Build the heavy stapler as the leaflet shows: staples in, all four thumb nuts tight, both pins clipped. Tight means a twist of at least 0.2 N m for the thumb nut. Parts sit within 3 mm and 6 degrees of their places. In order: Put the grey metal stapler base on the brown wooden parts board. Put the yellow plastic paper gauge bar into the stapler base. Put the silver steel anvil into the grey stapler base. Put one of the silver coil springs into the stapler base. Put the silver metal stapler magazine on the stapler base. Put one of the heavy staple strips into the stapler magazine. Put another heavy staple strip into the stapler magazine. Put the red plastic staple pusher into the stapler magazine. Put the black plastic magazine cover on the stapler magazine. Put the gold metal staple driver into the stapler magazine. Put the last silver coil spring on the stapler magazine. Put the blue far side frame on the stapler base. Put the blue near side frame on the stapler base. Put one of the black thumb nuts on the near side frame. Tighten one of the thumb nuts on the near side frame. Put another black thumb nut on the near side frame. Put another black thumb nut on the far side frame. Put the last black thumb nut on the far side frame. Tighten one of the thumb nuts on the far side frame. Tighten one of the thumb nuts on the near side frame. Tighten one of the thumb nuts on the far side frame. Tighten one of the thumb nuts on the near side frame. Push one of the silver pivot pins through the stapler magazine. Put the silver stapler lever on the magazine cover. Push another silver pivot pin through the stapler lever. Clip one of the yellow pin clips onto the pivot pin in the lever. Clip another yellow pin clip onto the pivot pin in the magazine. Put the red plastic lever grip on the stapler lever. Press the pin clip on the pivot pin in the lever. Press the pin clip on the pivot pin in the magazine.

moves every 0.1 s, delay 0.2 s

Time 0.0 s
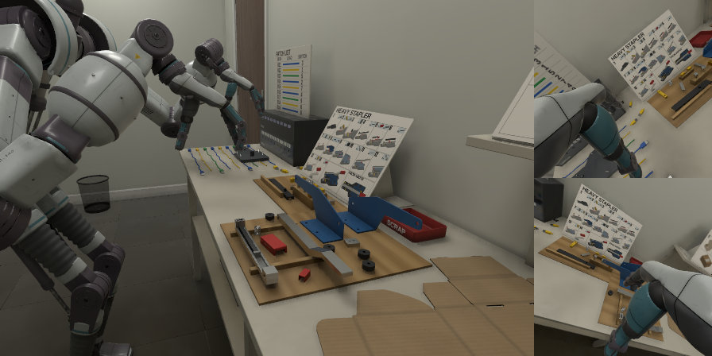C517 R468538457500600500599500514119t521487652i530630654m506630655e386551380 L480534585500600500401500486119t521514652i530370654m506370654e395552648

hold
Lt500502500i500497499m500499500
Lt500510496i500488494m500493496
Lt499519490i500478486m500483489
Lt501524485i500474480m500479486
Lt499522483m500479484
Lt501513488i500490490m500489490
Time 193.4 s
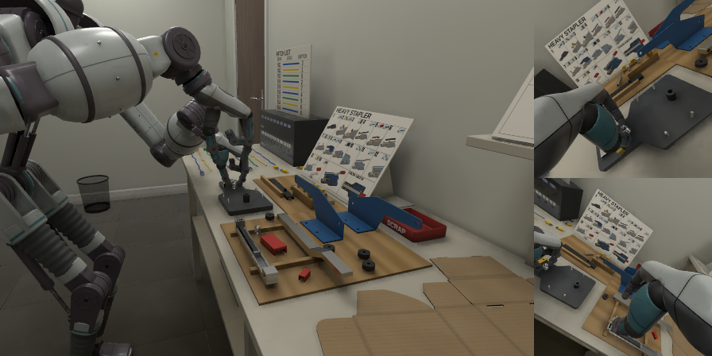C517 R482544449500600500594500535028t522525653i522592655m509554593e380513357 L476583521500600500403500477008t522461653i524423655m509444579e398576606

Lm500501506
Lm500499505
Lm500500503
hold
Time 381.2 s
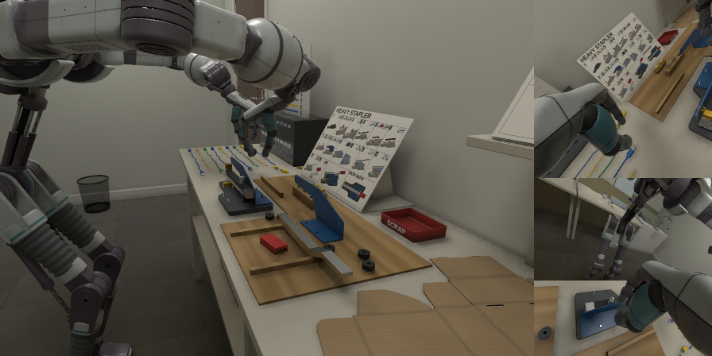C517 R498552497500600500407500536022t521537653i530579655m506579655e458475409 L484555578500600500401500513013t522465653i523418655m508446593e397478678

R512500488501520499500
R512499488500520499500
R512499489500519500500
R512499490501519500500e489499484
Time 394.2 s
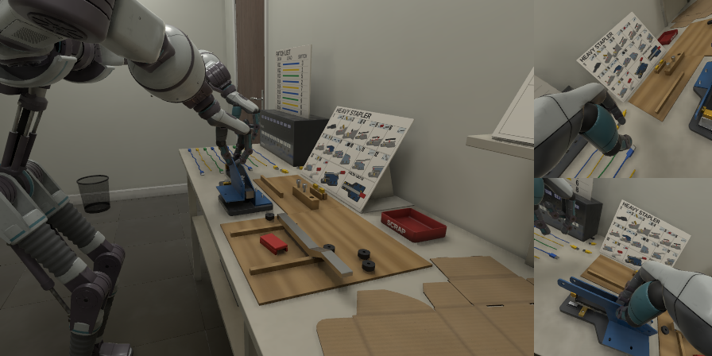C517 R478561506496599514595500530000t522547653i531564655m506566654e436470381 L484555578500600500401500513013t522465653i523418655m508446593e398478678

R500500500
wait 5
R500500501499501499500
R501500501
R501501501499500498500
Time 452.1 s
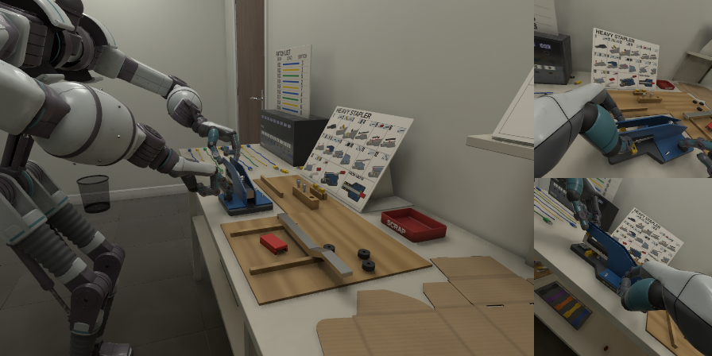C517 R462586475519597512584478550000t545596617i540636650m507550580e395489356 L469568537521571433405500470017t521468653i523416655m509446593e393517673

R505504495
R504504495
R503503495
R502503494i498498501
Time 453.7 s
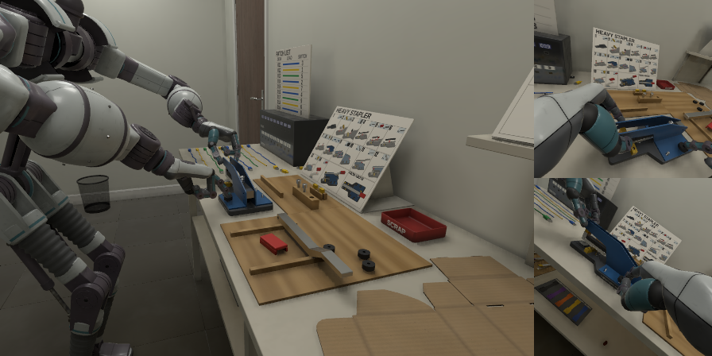C517 R460586471519598511584478549000t545596617i537639649m507550580e390488355 L470568537521571433405500470017t521468653i523416655m509446593e393517673

R498503505i503490503
R499503506i503490503
R499503507i504491503
R500503507
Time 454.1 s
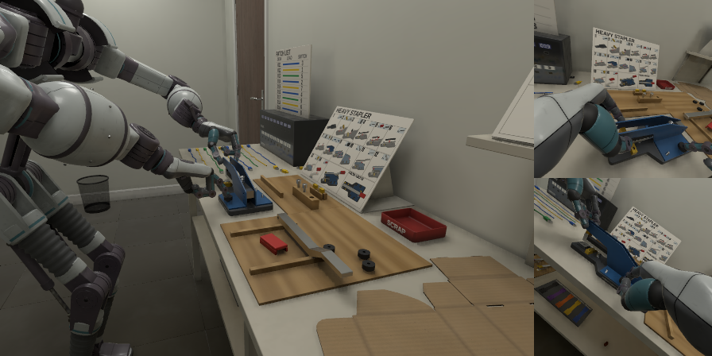C517 R459586472519597512585478548000t545596617i537636649m507550580e391489355 L470568537521571433405500470017t521468653i523416655m509446593e393517673

R501504507i505492502
R502504506i506494502
R502505505
R503505504i505496501
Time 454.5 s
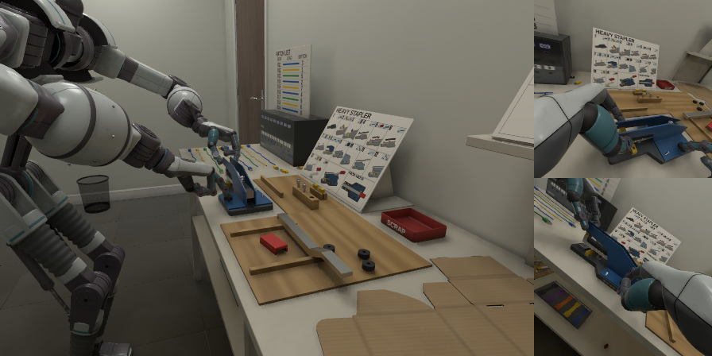C517 R460585474520597512585477548000t545596617i538632651m507550580e393489356 L470568537521571433405500470017t521468653i523416655m509446593e393517673

R504505503i505498500
R505506502i504500500
R505506502i504500500
R504506502i502501500
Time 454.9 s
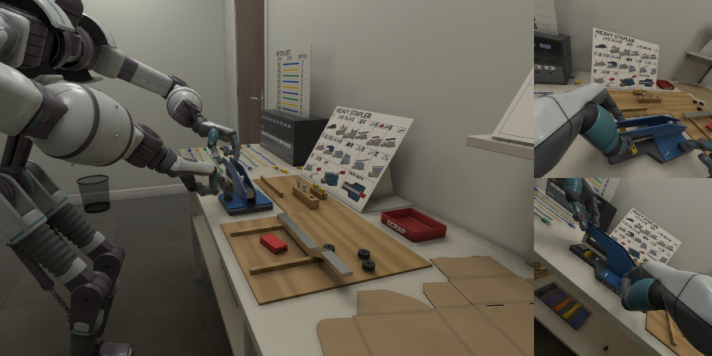C517 R461585475520597512584477548000t545596617i541630651m507550580e394490356 L469568537521571433405500470017t521468653i523416655m509446593e393517673

Ri502502500
R502505501i501503499
Ri501504499
Ri500504499
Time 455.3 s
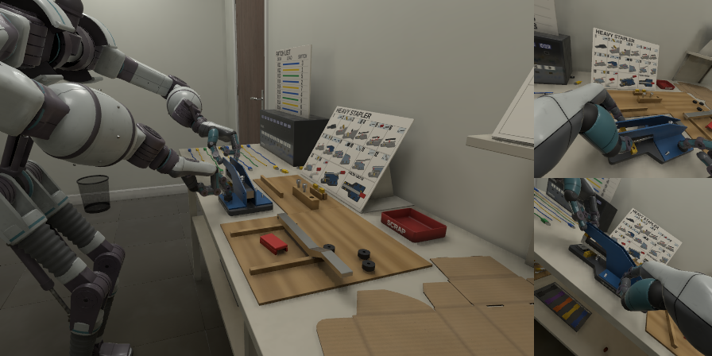C517 R462585475520597513584477549000t545596617i542632651m507550580e394490356 L469568537521571433405500470017t521468653i523416655m509446593e393517673

Ri500505499
Ri499504499
Ri499504499
Ri499503498
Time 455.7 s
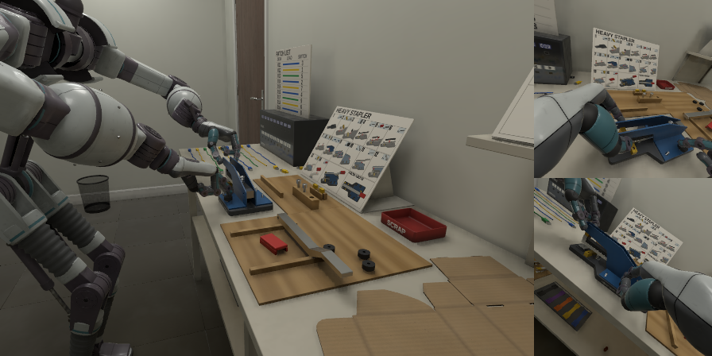C517 R462586475519597512584477549000t545596617i542635650m507550580e394490356 L469568537521571433405500470017t521468653i523416655m509446593e393517673

R502504501i500503498
hold
hold
Ri500501500
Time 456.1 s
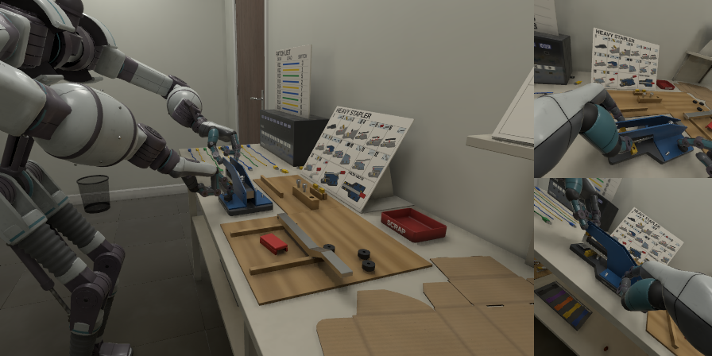C517 R462586475519597512584478549000t545596617i541637649m507550580e395490356 L470568537521571433405500470017t521468653i523416655m509446593e393517673

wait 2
R502502500i499500501
R501501500
R501498501
R501497502
R499497504i500501499
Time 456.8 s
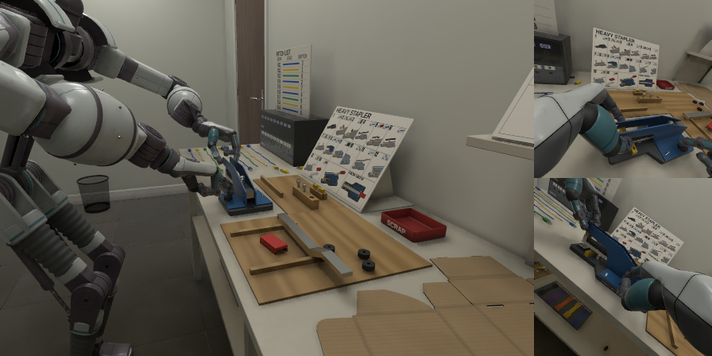C517 R462586475519598512584478550000t545596617i540637650m507550580e395490356 L470568537521571433405500470017t521468653i523416655m509446593e393517673

R496498506i500499500
R493499507
R493500506
R494502505
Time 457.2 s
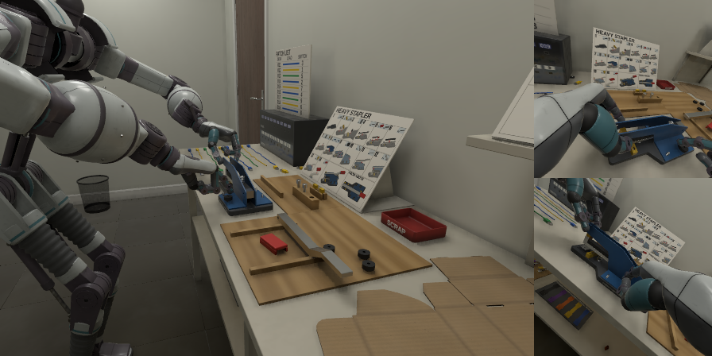C517 R461585477518598511584479550000t545596617i540637649m507550580e396490357 L470568537521571433405500470017t521468653i523416655m509446593e393517673

R496505503
R498508502
R499508501
R500506500
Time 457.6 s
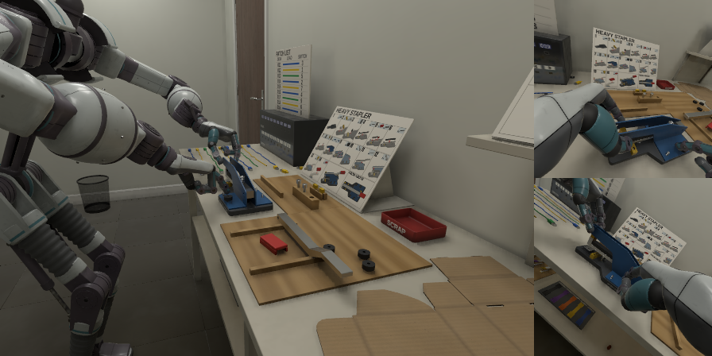C517 R459586478518598511584479550000t545596617i540637650m507550580e397491357 L470568537521571433405500470017t521468653i523416655m509446593e393517673

R500503500
hold
hold
hold
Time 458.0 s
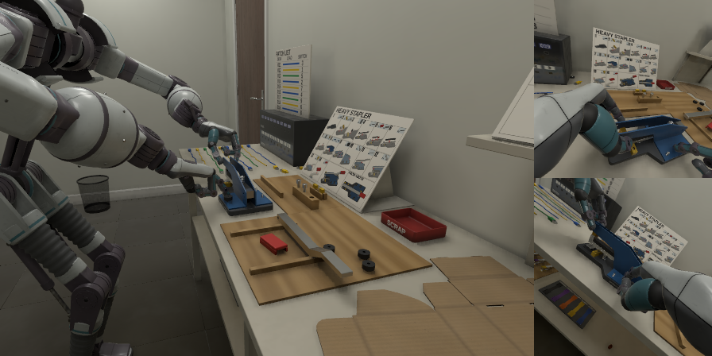C517 R459588479518598511584479550000t545596617i540637650m507550580e398492358 L470568537521571433405500470017t521468653i523416655m509446593e393517673

hold
R500501500
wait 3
R503500499
R507500498e503496501
R509500496
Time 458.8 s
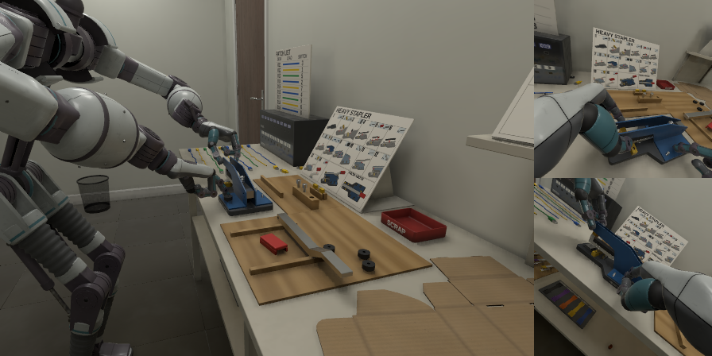C517 R459588479518598511584479550000t545596617i540637650m507550580e398493358 L470568537521571433405500470017t521468653i523416655m509446593e393517673

R509500496
R508501495
R508500495i499499500
R508500494
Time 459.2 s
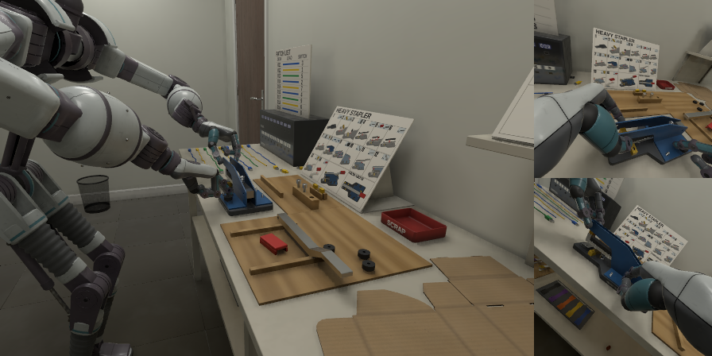C517 R462588478518598511584479550000t545596617i541637649m507550580e399491358 L470569537521571433405500470017t521468653i523416655m509446593e393516673

R507500493
R506500491i498498501
R504501490
R502501490i497497501
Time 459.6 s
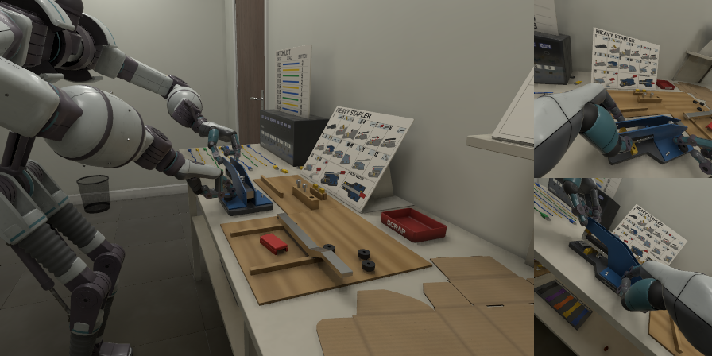C517 R465588476518598511584479550000t545596617i542637649m507550580e398491358 L470568537521571433405500470017t521468653i523416655m509446593e393516673

R499501491
R498501491i498496502
R497500492i499496502
R495500493i500496502
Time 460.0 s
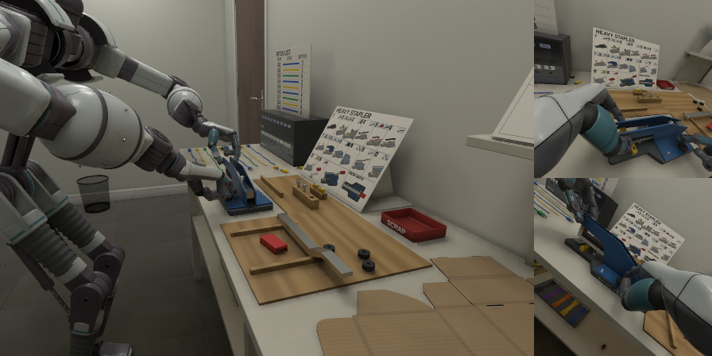C517 R466588472518598511584479550000t545596617i540638649m507550580e395489357 L470568537521571433405500470017t521468653i523416655m509446593e393516673

R494500494
R493501494
R493501495i501499500
R492500497i502500500
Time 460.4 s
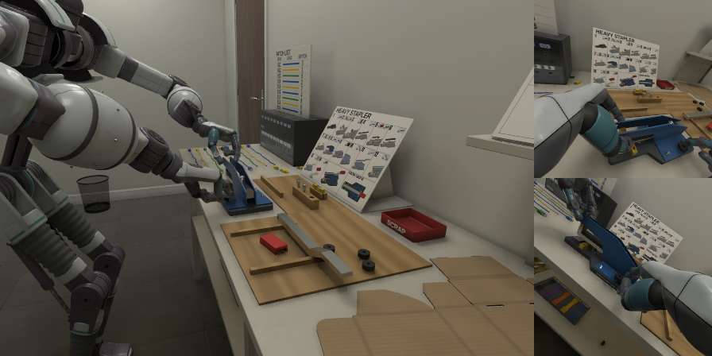C517 R464588469518598511584479549000t545596617i538635650m507550580e392488355 L470568537521571433405500470017t521468653i523416655m509446593e393516673

R492500497
R491500498i502501499
R490500500i501501499
R491500502
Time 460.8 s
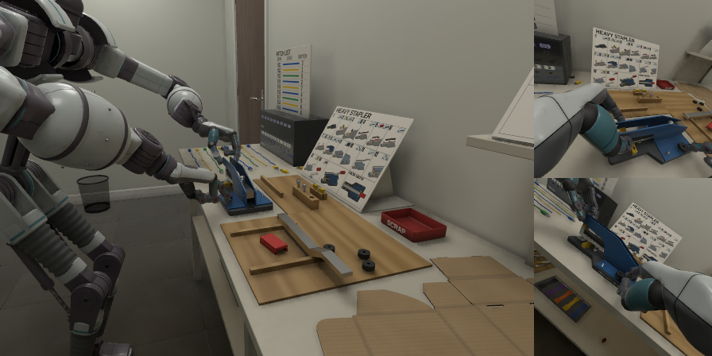C517 R461588467518598511584479549000t545596617i539634650m507550580e389487354 L470568537521571433405500470017t521468653i523416655m509446593e393516673

R492501503i500502500
R492501505i500501500
R493500506
R495500508
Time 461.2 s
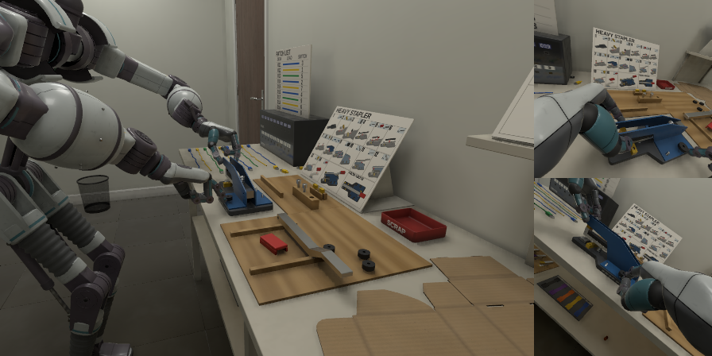C517 R457588468518598511584479549000t545596617i540636650m507550580e387487354 L470568537521571433405500470017t521468653i523416655m509446593e393516673

R497500509
R499500509
R501500509
R502500509
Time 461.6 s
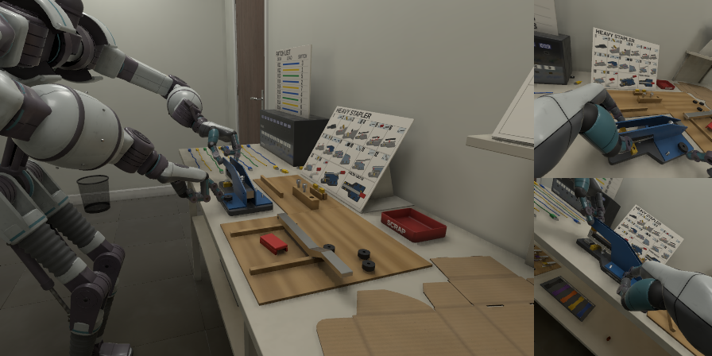C517 R455589471518598511584479550000t545596617i540636650m507550580e389489354 L470568537521571433405500470017t521468653i523416655m509446593e393516673

R504499508
R505499506i500502499
R506500506
R507500506
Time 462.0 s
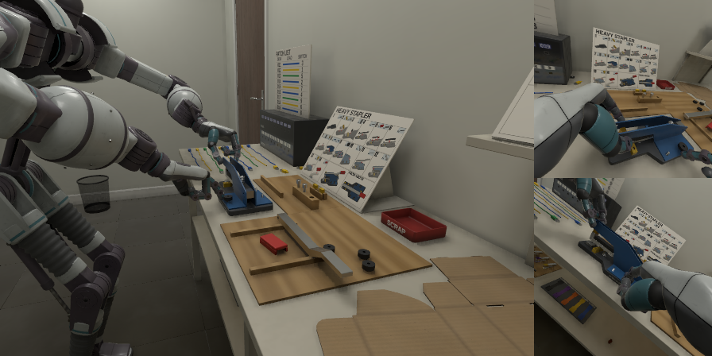C517 R456588474518598511584479550000t545596617i540635650m507550580e393490356 L470568537521571433405500470017t521468653i523416655m509446593e393516673

R507500505i499502499e511500504
R505500503
hold
hold
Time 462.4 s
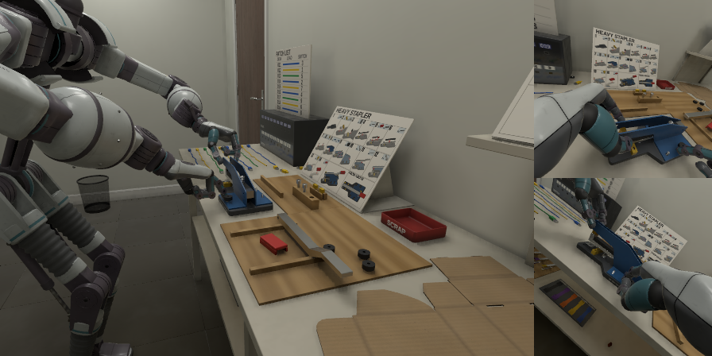C517 R458588477518598511584479550000t545596617i541635650m507550580e396491357 L470568537521571433405500470017t521468653i523416655m509446593e393516673

hold
Ri499503500
hold
hold
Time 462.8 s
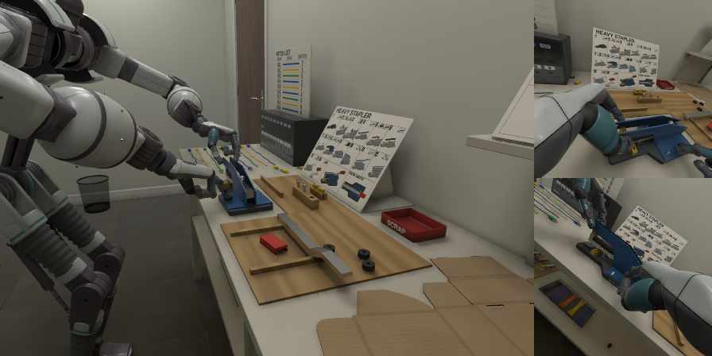C517 R459588477518598511584479550000t545596617i541635650m507550580e397491358 L470568537521571433405500470017t521468653i523416655m509446593e393517673

Ri498503499 L500500500
Ri498502499
hold
hold
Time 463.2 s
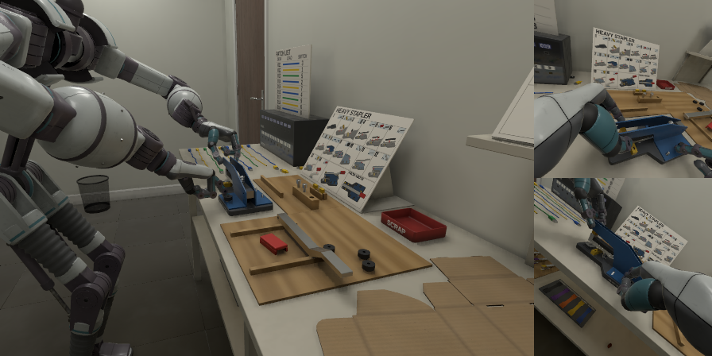C517 R459588477518598511584479550000t545596617i540637650m507550580e397491357 L470568537521571433405500470017t521468653i523416655m509446593e393517673

Ri499503498
hold
R502500499i499502499
R505500499
R508499500
R509500500
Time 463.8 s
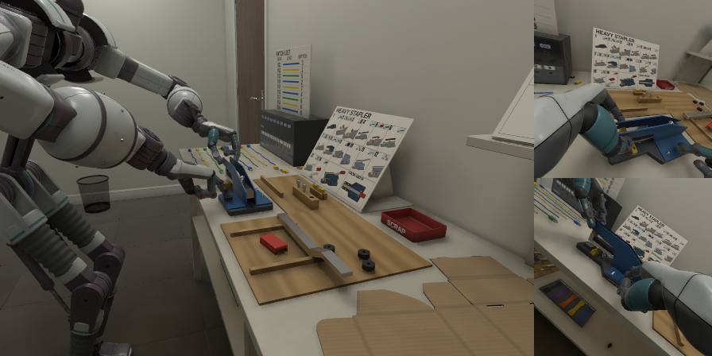C517 R459588477518598511584479550000t545596617i541637649m507550580e397491357 L470568537521571433405500470017t521468653i523416655m509446593e393517673

R509500498
R509501496i497500500
R508501495
R507501494
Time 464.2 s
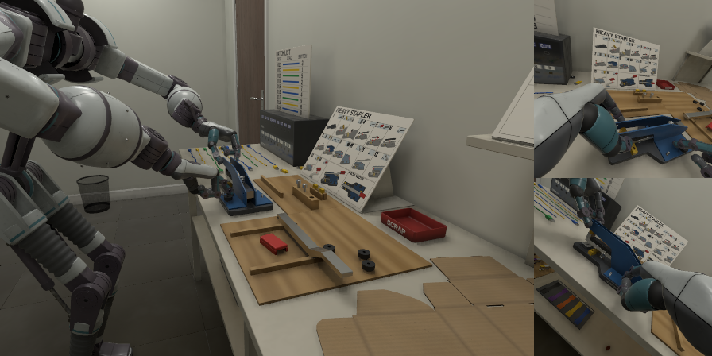C517 R462588477518598511584479550000t545596617i541638649m507550580e399491358 L470568537521571433405500470017t521468653i523416655m509446593e393517673

R505500493i498498501
R504500492i498497501
R503500491i498496501
R501501490i498495502
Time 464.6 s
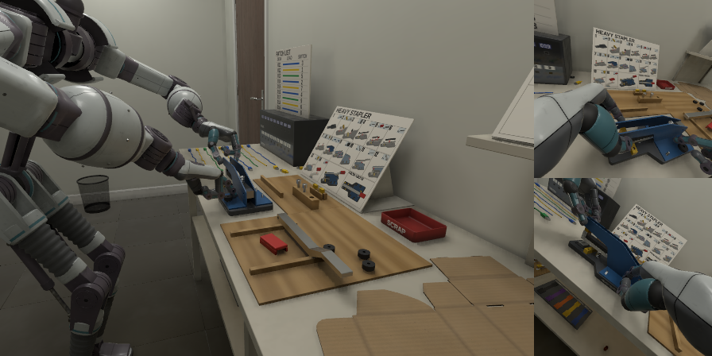C517 R465588475518598511584479550000t545596617i540639648m507550580e398490358 L470568537521571433405500470017t521468653i523416655m509446593e393517673

R499501490i498495502
R497501491i499495502
R496501492i500494503
R494501493i501493503
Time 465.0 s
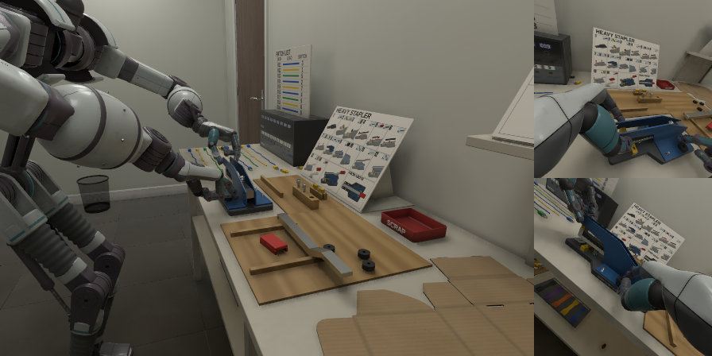C517 R465588472518598511584479550000t545596617i538639648m507550580e395489357 L470568537521571433405500470017t521468653i523416655m509446593e393517673

R493501494
R493501495
R493500496i502498500
R493500497i502499500
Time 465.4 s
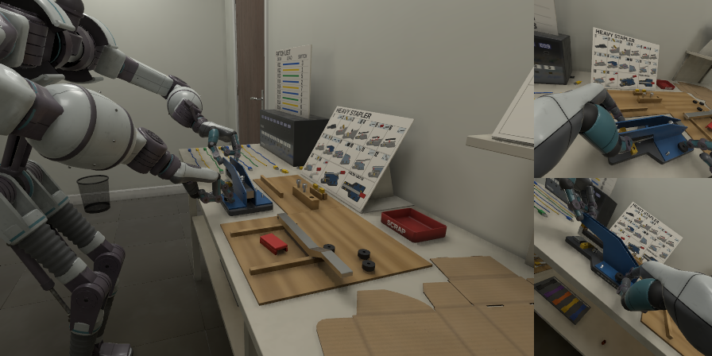C517 R463588469518598511585479549000t545596617i538633651m507550580e392488355 L470568537521571433405500470017t521468653i523416655m509446593e393517673

R492501498i502500500
R491501498i502502499
R491500499i502503499
R491499501i502502499
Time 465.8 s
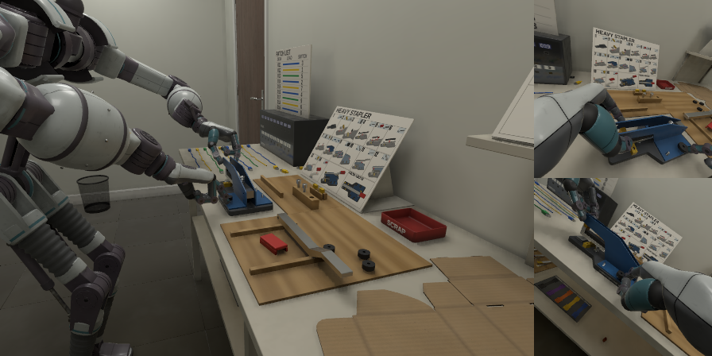C517 R460589468518598511585479549000t545596617i539632651m507550580e389488354 L470568537521571433405500470017t521468653i523416655m509446593e393517673

R492500503i501502499
R493500504i500502499
R494500506i499501500
R495500508
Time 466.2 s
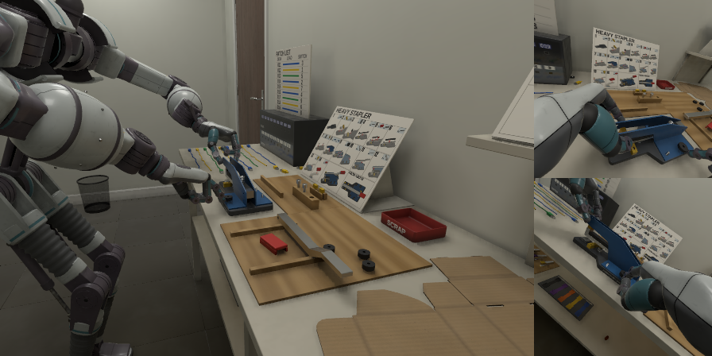C517 R457589468518598511584479549000t545596617i541635650m507550580e387487354 L470568537521571433405500470017t521468653i523416655m509446593e393517673

R497501510
R500500510
R503500509
R504500508
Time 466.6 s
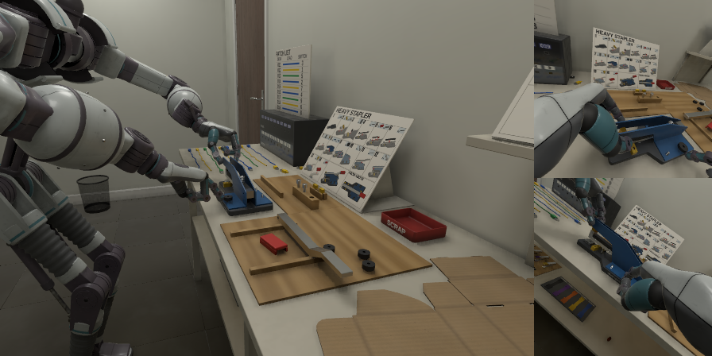C517 R455589472518598511584479550000t545596617i540636650m507550580e389489354 L470568537521571433405500470017t521468653i523416655m509446593e393517673

R506500507i500503499
R507500506
R507500505i500505498
R507500504i500505498
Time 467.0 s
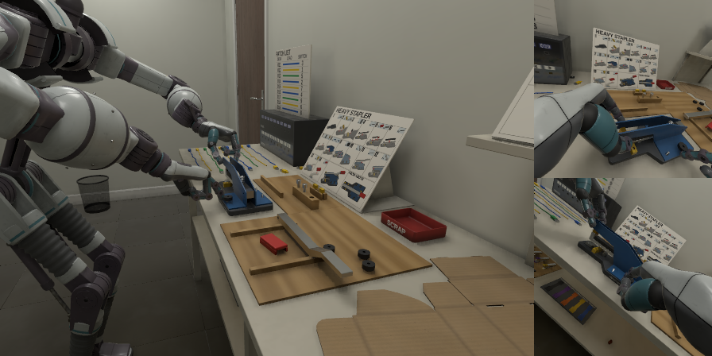C517 R456589475518598511584479550000t545596617i540633651m507550580e393490356 L470568537521571433405500470017t521468653i523416655m509446593e393517673

R507500502i500506497
hold
Ri498505498
hold
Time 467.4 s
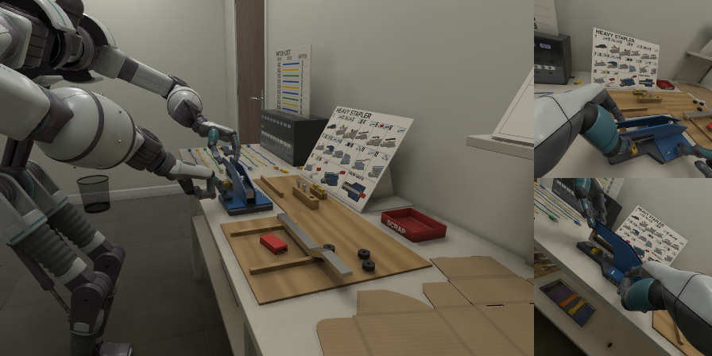C517 R459589476518598511584479550000t545596617i542635650m507550580e396491357 L470568537521571433405500470017t521468653i523416655m509446593e393517673

R501500499
hold
Ri497503499
hold
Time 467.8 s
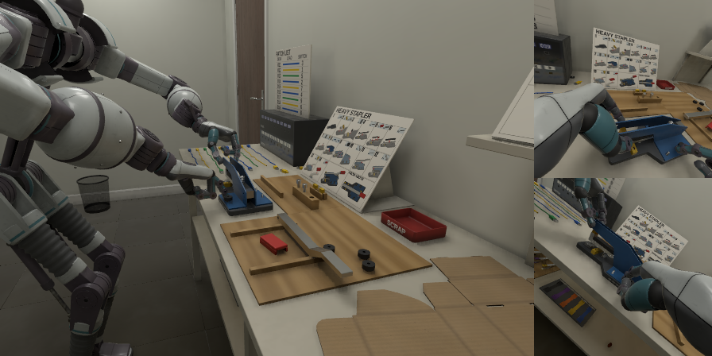C517 R459589477517598511584479550000t545596617i541637649m507550580e396492357 L470568537521571433405500470017t521468653i523416655m509446593e393517673

Ri497502499
Ri497502500
Ri497501500
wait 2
R504500499e504497501
R507500499
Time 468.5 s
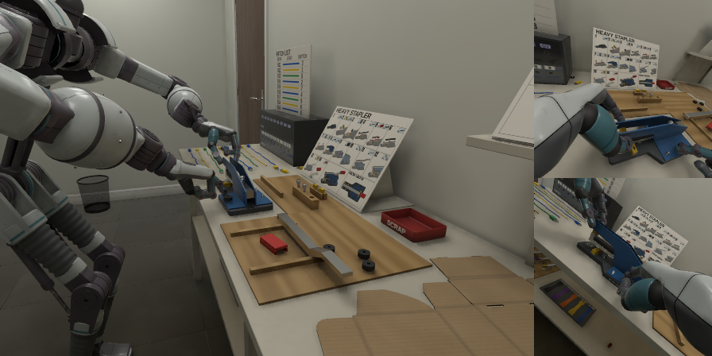C517 R459589477518598511584479551000t545596617i540637649m507550580e396492357 L470568537521571433405500470017t521468653i523416655m509446593e393517673

R509499499
R510500498i497501499
R510500497
R509501495i496500500
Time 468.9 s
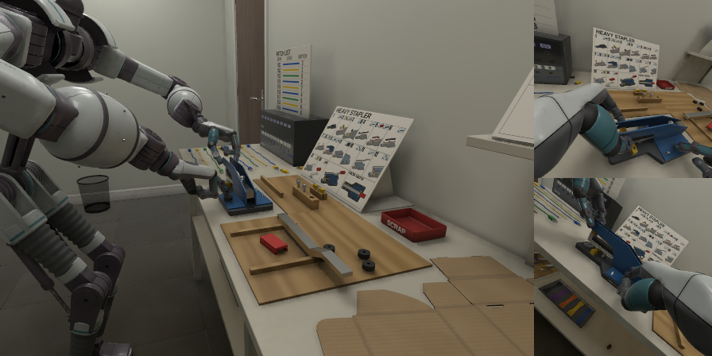C517 R460588477518598511584479551000t545596617i541637649m507550580e398491358 L470568538521571433405500470017t521468653i523416655m509446593e393517673

R507500494
R506500493i496498501
R505500492i497496502
R504501491i497495502
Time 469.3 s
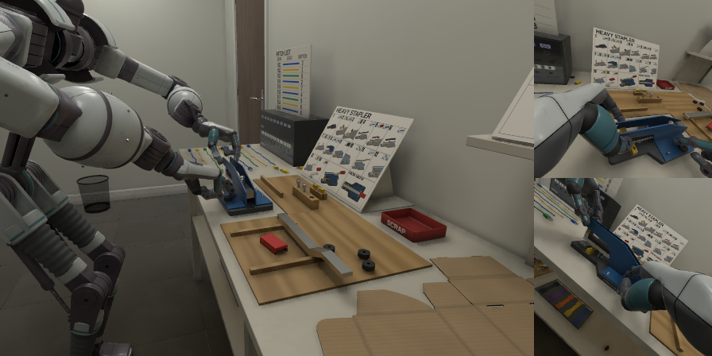C517 R464588476518598511584479551000t545596617i540640648m507550580e398491358 L470568537521571433405500470017t521468653i523416655m509446593e393517673

R502501490i498494503
R501501490i499493503
R499501491i500493503
R497501492
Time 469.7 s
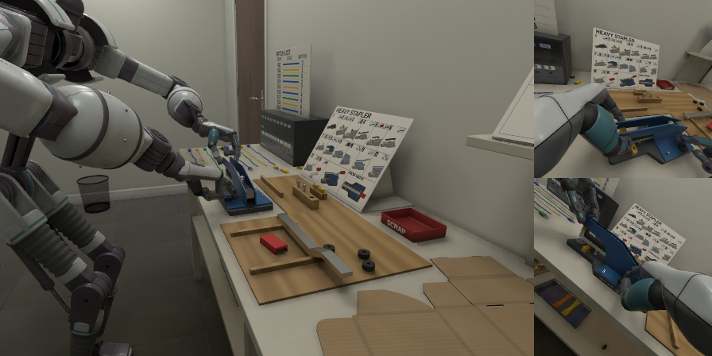C517 R465588473518598511584479550000t545596617i538640648m507550580e396490357 L470568537521571433405500470017t521468653i523416655m509446593e393517673

R495500493i501493502
R494500494
R493500494i502493502
R493501495
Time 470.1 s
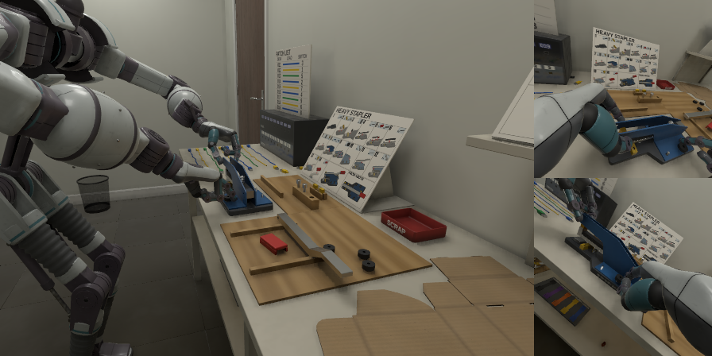C517 R464588470518598511585479549000t545596617i538637649m507550580e393489356 L470569537521571433405500470017t521468653i523416655m509446593e393517673

R492501497i503496501
R492501498
R491501499i503498501
R491501499
